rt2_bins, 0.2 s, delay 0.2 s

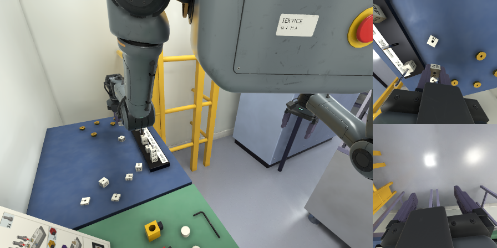R 300 -341 136, 0 0 -100, -87 -50 0, 94. L 493 459 74, 1 0 -100, 17 99 0, 23. Base. Camera -340 197 538, 86 -8 -50, -7 -100 3

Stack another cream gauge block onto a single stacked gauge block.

0 128 128 128 128 128 128 0 113 112 140 129 127 98 255 128 128 128
